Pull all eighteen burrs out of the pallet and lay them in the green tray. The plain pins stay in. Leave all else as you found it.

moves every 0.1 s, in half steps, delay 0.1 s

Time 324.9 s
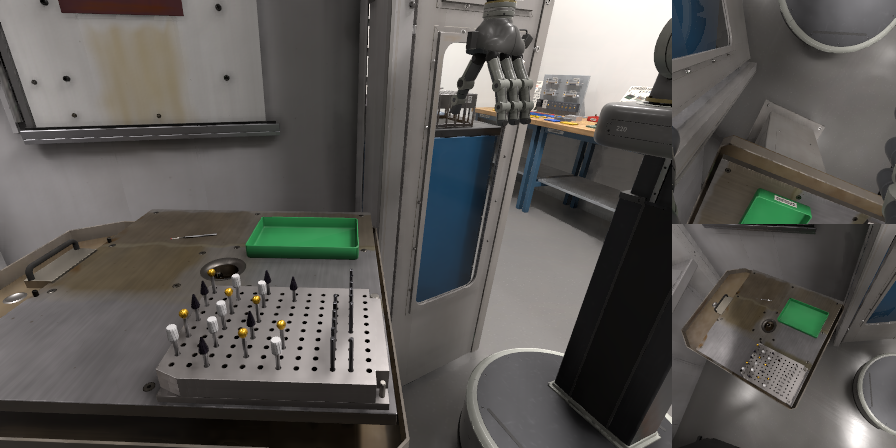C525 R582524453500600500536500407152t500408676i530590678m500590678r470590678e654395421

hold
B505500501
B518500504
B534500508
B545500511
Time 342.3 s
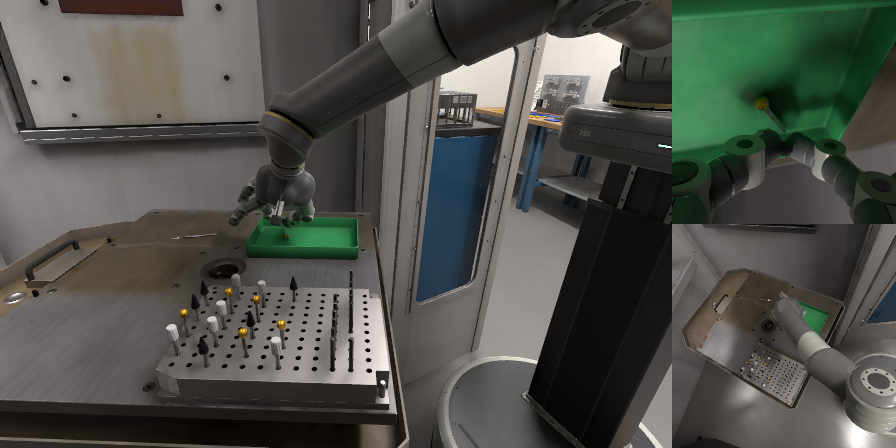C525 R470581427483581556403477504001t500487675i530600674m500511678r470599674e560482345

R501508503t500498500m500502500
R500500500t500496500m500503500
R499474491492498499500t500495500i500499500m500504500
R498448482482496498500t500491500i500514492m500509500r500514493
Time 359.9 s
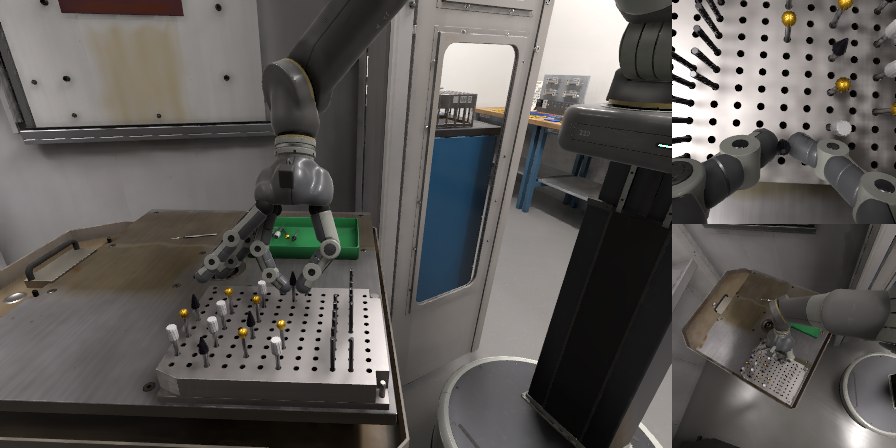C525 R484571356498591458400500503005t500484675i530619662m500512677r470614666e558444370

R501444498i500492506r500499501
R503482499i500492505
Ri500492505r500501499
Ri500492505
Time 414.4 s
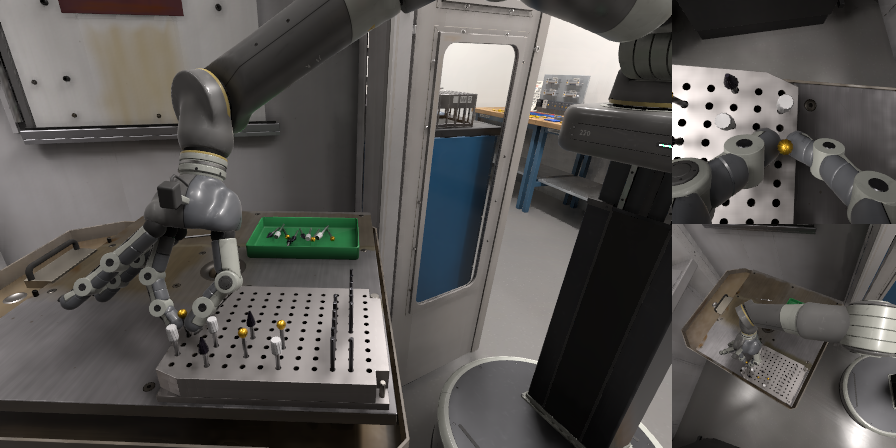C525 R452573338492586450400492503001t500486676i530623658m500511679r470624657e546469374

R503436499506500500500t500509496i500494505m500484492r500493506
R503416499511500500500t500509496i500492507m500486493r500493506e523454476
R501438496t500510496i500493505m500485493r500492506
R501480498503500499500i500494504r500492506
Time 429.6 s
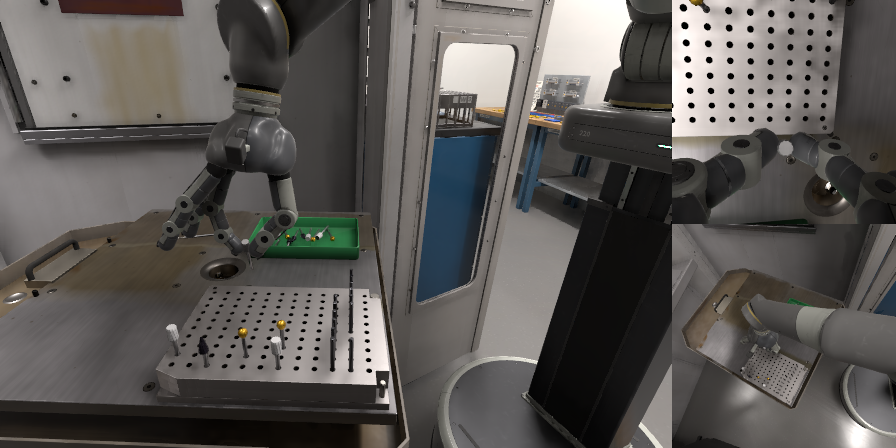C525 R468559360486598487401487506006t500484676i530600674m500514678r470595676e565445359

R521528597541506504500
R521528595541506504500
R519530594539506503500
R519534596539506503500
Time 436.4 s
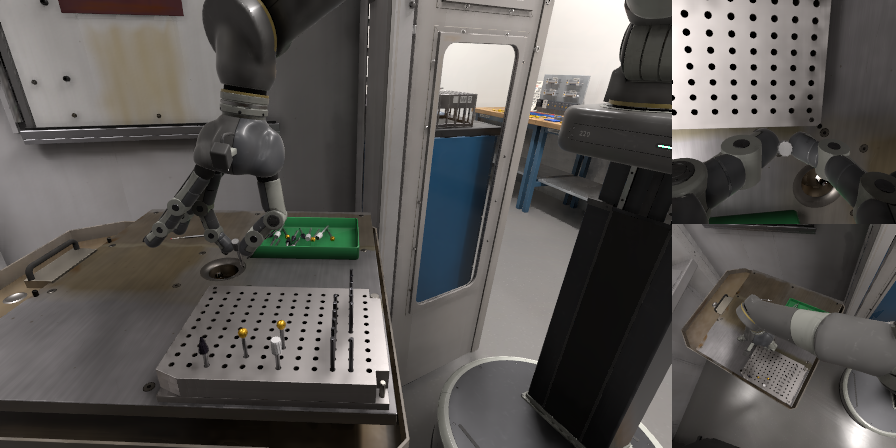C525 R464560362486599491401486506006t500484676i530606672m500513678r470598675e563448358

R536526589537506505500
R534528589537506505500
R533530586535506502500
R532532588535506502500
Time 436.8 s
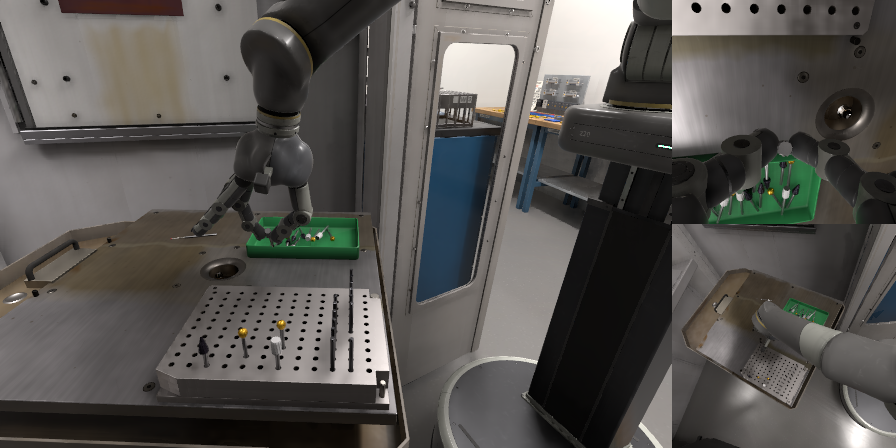C525 R473566384483596520402481506006t500484676i530606672m500513678r470597676e568450350

R534534589535504504500e514560448
R532534582535504504500e514568450
R524530564528504504500e509562463
R514524543518502502500e505550474
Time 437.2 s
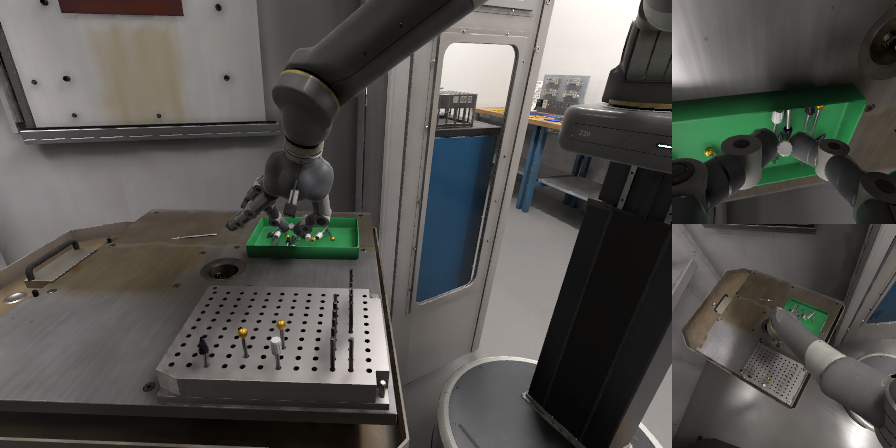C525 R480573404482588544403478504006t500484676i530606672m500513678r470597676e570461340

R509512522511502500500e504530484
R504504506
R500500500502500501500
hold
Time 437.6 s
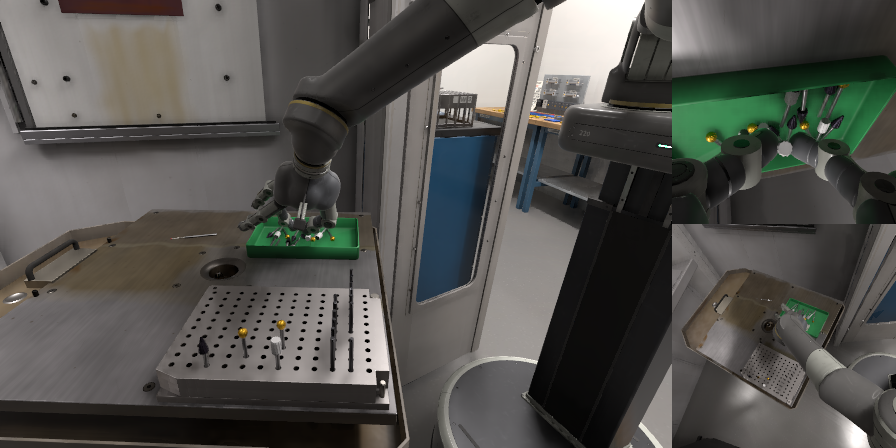C525 R482576410482584552403477504006t500484676i530606672m500513678r470597676e571467337

hold
R501518498508502501500
R499536497513504498500t500507497i500502499m500489495
R499534497511502500500t500502499i500501500m500496499
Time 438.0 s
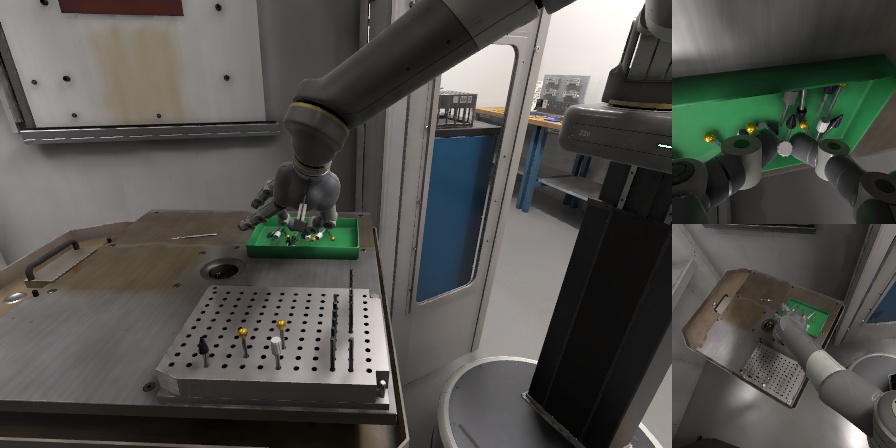C525 R482577410482582554403476504006t500484676i530606672m500513678r470597676e571470335

R499520502t500499500m500501500
R503508503500500500500t500498500m500502500
R503500499498500499500t500497500i500499500m500503500
R500476489492500499500t500496500m500504500
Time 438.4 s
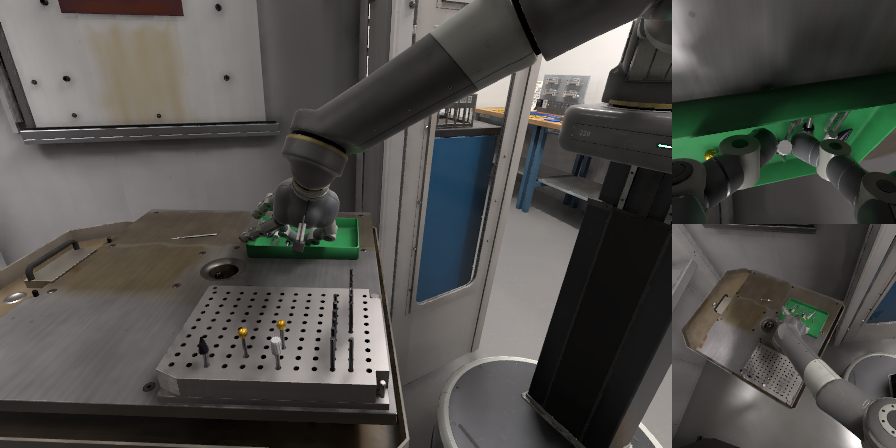C525 R482582410483580558403476504009t500483676i530606672m500515678r470597676e571478334

R500452481484498498500t500493500i500508495m500507500r500513492
R502442460474496497500i500512492r500517490
R501446439466496494500t500496500i500520486m500504500r500516490
R502454424464496493500i500513491r500516489
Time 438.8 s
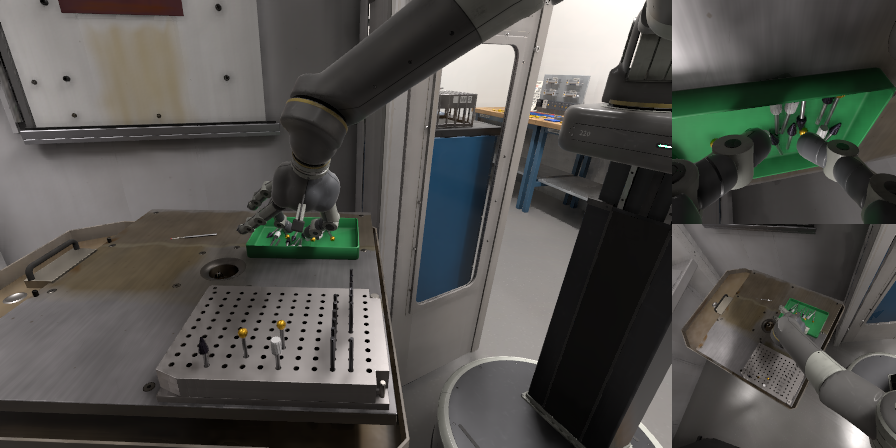C525 R482574404483586548403478505021t500477676i530606671m500521678r470606671e572464338

R502462418464496493500r500512491e504424542
R501470415464494493500i500505495e502438543
R499478413462494495500i500507494r500504496e496446545
R499484413462496495500r500502498
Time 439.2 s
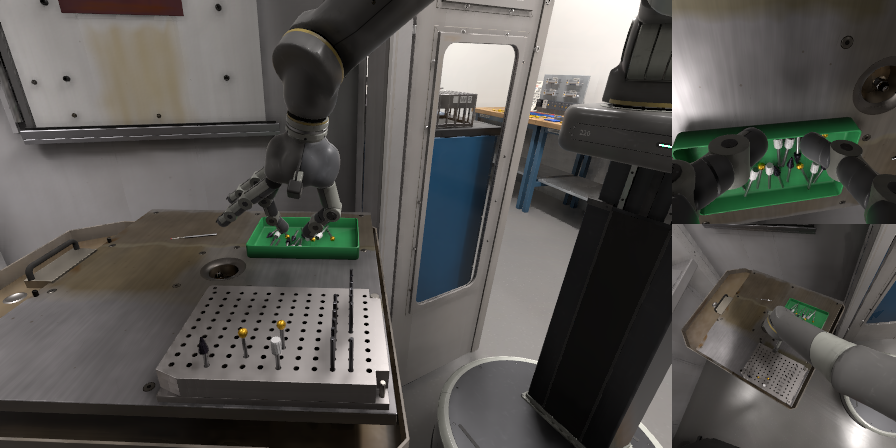C525 R483565386485596523402483506024t500475676i530619662m500523678r470623659e573446347

R501486415462496495500r500503497
R499490413462496493500r500505496
R498494410462496493500
R499498408462494495500r500503497
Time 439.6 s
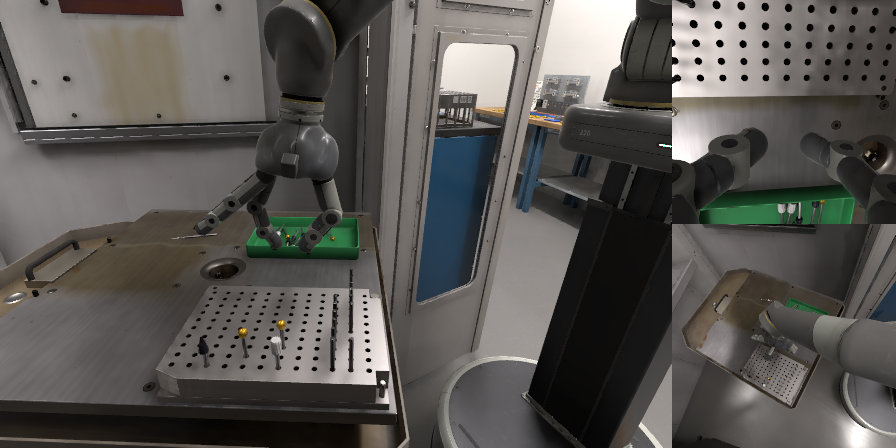C525 R483562367489599495401489506024t500475676i530625657m500523678r470622659e571438356

R503502410462494495500
R504508412462496495500
R503514416463496495500e472516526
R501516432470496496500e474520520
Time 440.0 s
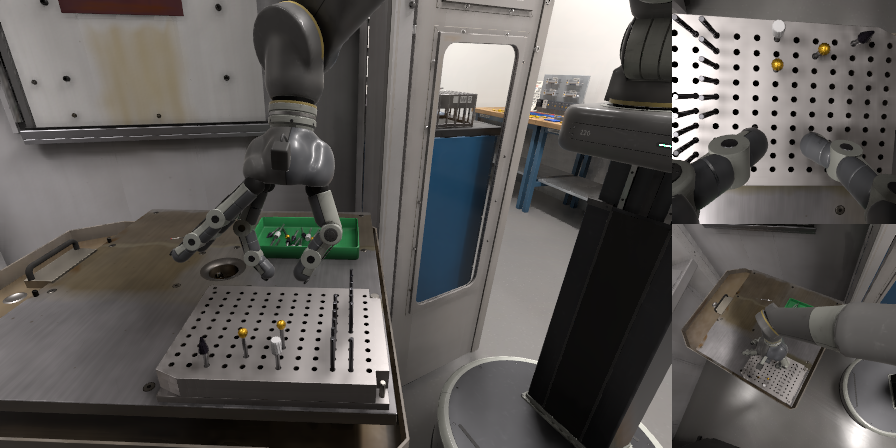C525 R483562346493595468400495505024t500475676i530625657m500523678r470625657e566437364

R502514454477498498500e479516518
R502508477487500500500
hold
R500502500498500499500
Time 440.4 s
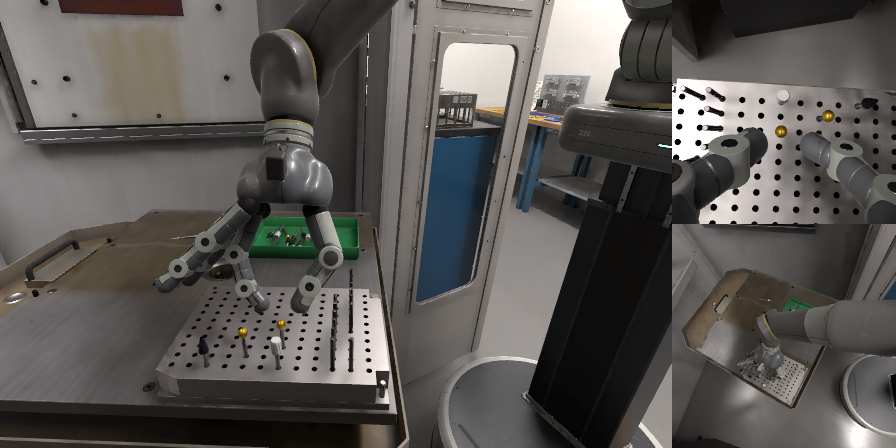C525 R483564335496589454400497503024t500475676i530625657m500523678r470625657e563440366

hold
hold
R500518494
R498534487t500504500m500495500
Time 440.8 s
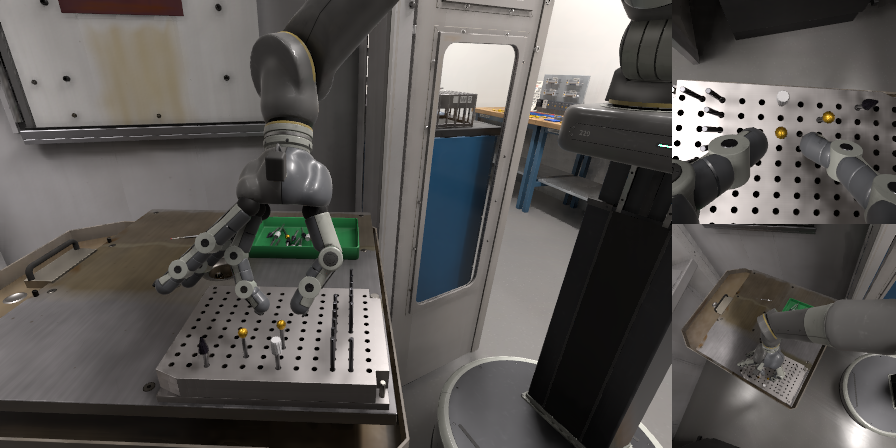C525 R483565335496588453400497503024t500475676i530625657m500523678r470625657e562441367

R498536489t500505500m500494500
R500528494t500505500
R503520497t500505500m500494500
R501512496t500505500m500494500
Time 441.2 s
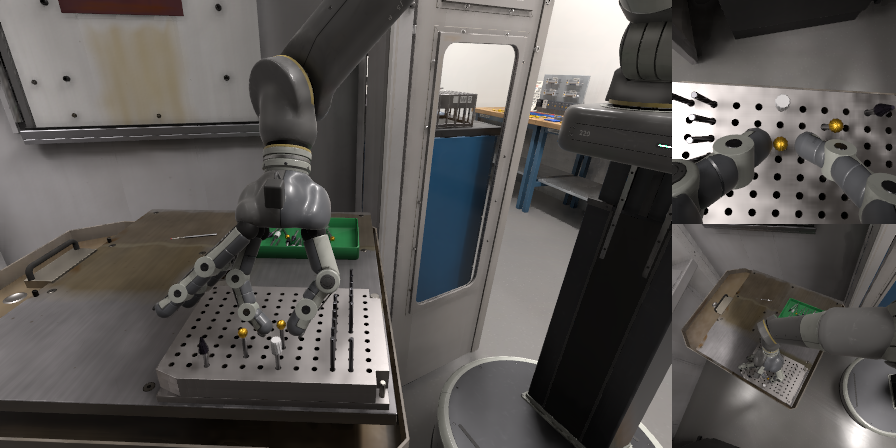C525 R483572333497588453400498503015t500479676i530625657m500518678r470625656e560445366

Rt500505500m500494500
R500502500t500505500m500494500
Rt500505500m500494500
Rt500505500
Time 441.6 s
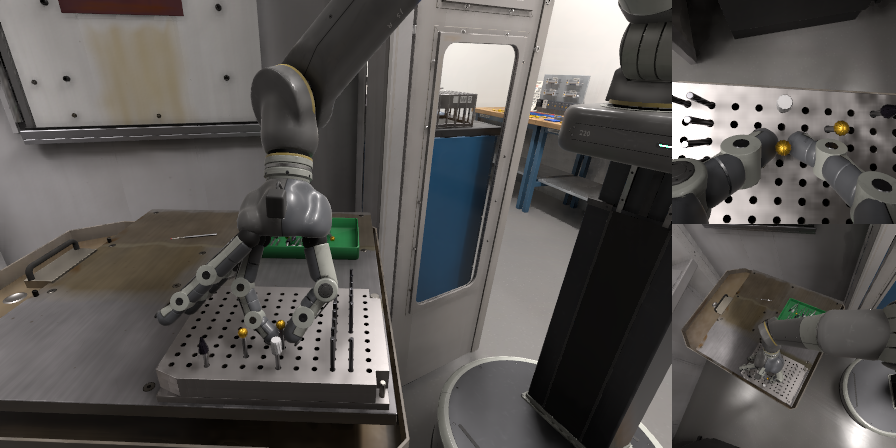C525 R483573333496588453400497503004t500484676i530625657m500511679r470625656e559446365

R500488500t500502499m500495498r500499501
R500470500t500505497i500497503m500490494r500494505
R501438498504500499500t500508496i500492507m500484492r500493506
R501418498511500500500t500509496i500491508r500493506
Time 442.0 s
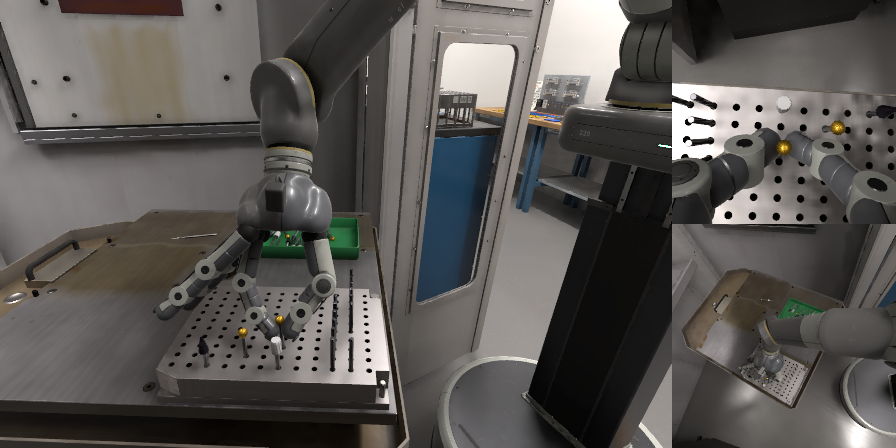C525 R483570333496588453400497503001t500486676i530624657m500510679r470624658e560444366

R501442498t500509496i500491507r500492506
R501480498i500491507r500492506
Rt500509496i500492505r500492506
Ri500493505r500492505
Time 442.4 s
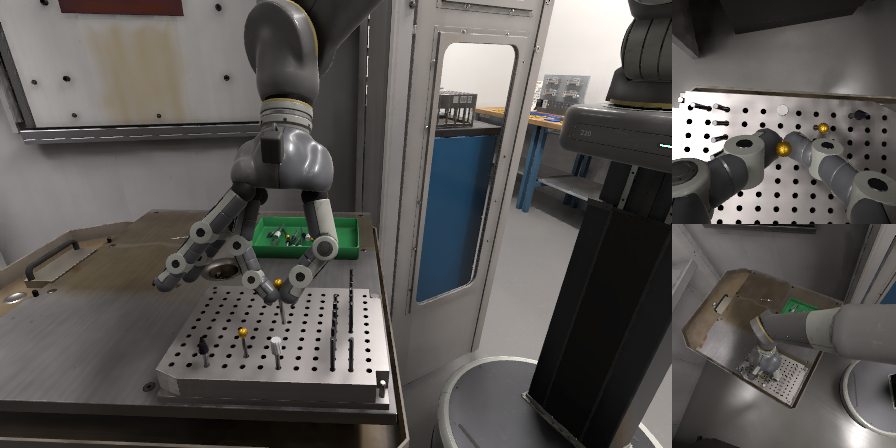C525 R484559332496590457400497503000t500486675i530614666m500509678r470614665e566438364

R503500503503500499500r500492505
R504498525510502501500i500495503r500492505
R503496550518502504500i500498501r500492505e521488484
R505496576526504505500
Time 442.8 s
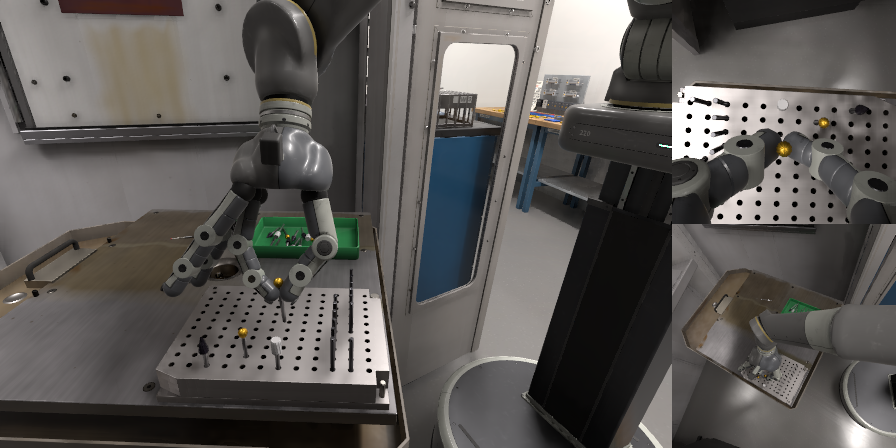C525 R484559335496592460400497504000t500486675i530607671m500509678r470605671e567438364

R505502591534504506500i500498501r500496502
R505508599538504505500
R504512601538506505500
R503516603538506505500i500497501r500499500
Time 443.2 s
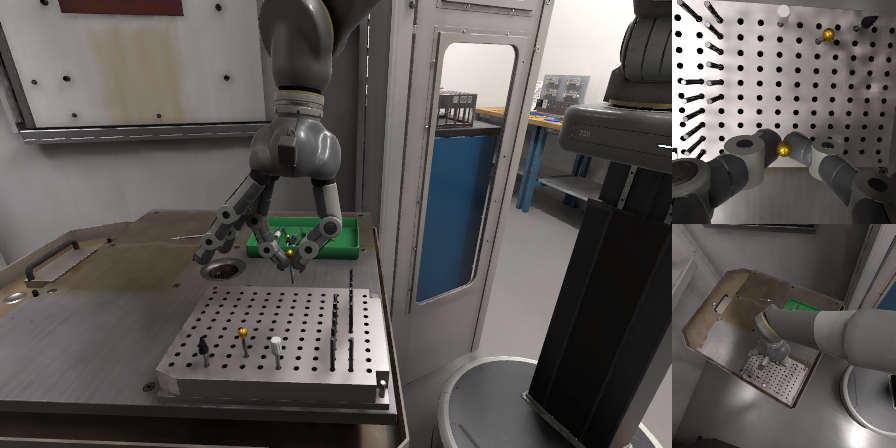C525 R485560354491598482400492505000t500486675i530604672m500509678r470599675e572435359

R503520603538504505500e511524457
R503524599538504505500i500497501r500498501e509536452
R502526596538506507500i500496502r500497501e507546451
R501528598538506507500i500495502
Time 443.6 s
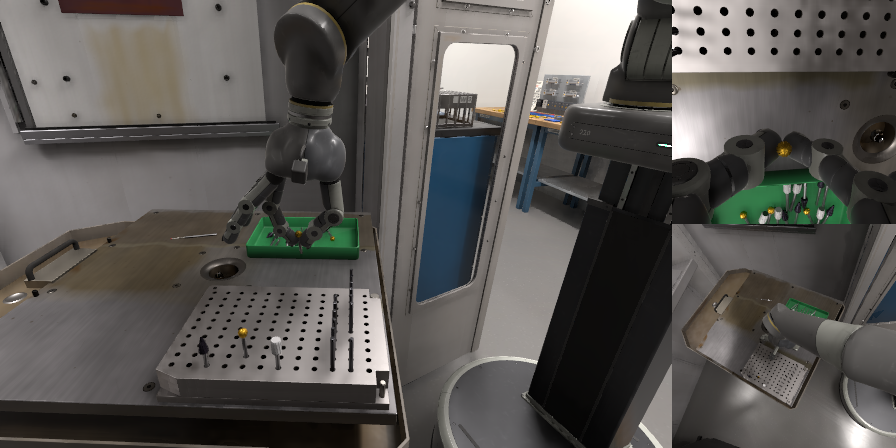C525 R485564377487599510401486506000t500486675i530600674m500509678r470598675e574440351

R500528600540504506500
R501534598540504506500
R502538594538504507500
R501534575530504504500
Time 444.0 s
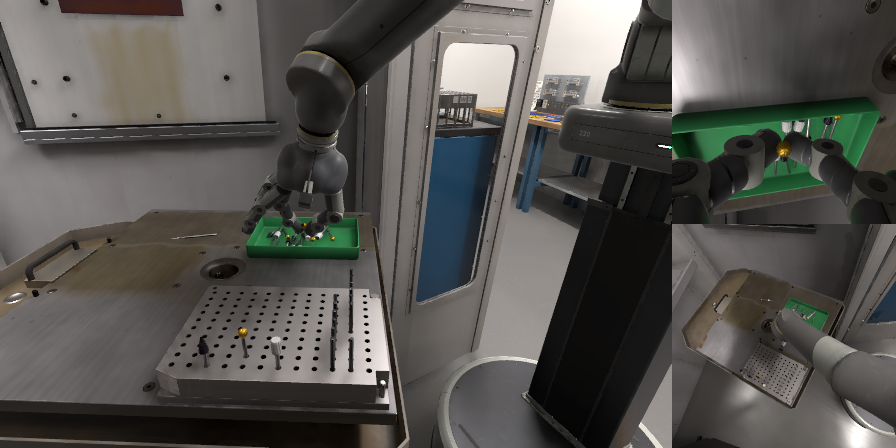C525 R485571399483591537402480505000t500486675i530595676m500509678r470595676e573453342

R499526551522504504500
R499514525
hold
hold
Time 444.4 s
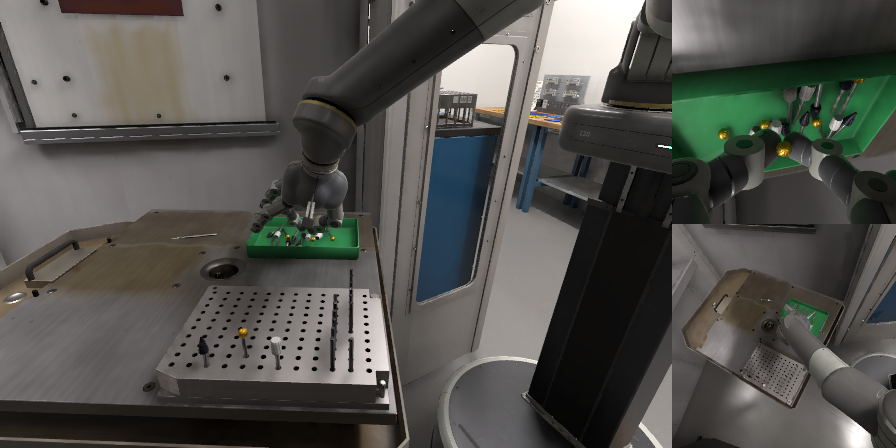C525 R485576411482584551403477504000t500486675i530595676m500509678r470595676e572465337

R500500500502498501500
hold
hold
R500520500506502500500
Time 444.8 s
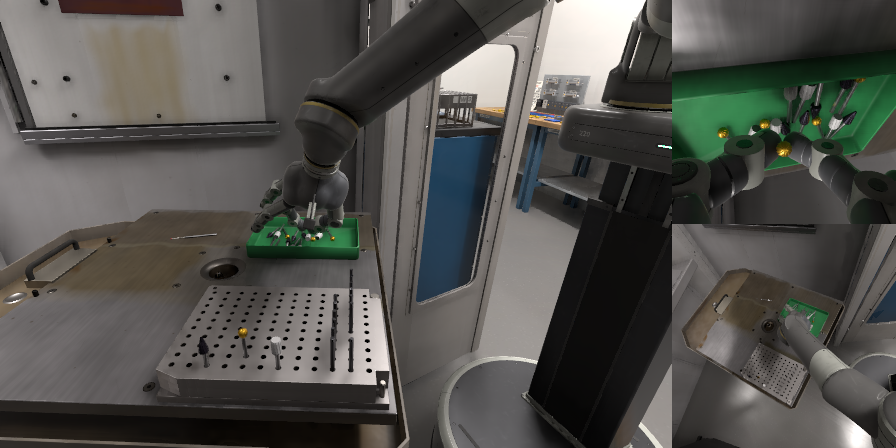C525 R485576411482583552403476503000t500486675i530595676m500509678r470595676e572465337

R501538498513504500500t500507497i500499500m500489495
R501536496511502500500t500502499i500499500m500496498
R503520499504500499500t500499500i500501500m500501500
R502508505t500498500i500501500m500502500
